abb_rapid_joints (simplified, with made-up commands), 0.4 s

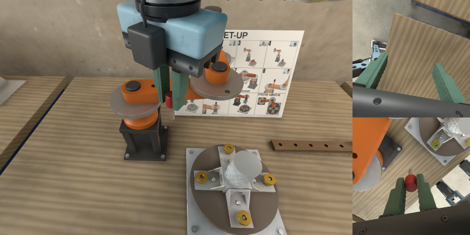R joints 142 12 -77 99 -66 102 -50, 393 8 299, 0 0 -100, -61 -80 0, 19. L joints 89 118 -46 131 -69 91 -68, 267 484 206, 0 0 -100, 100 6 0, 72. Torso joints 351. Base. Head 0 50. Camera 210 0 468, 64 0 -77, 0 -100 0
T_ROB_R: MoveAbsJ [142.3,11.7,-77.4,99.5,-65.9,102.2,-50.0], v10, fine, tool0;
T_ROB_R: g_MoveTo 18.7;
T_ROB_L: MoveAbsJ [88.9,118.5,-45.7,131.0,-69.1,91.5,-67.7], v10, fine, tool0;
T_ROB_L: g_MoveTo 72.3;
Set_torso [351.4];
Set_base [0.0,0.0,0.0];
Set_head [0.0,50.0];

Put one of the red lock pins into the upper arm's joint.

T_ROB_R: MoveAbsJ [144.6,3.3,-81.5,76.5,-68.6,104.3,-73.3], v300, fine, tool0;
T_ROB_R: g_MoveTo 0.0;
T_ROB_L: MoveAbsJ [88.8,118.5,-45.9,131.1,-69.2,91.3,-67.6], v10, fine, tool0;
Set_torso [352.4];
Set_base [0.0,-0.1,0.0];
Set_head [0.1,50.0];
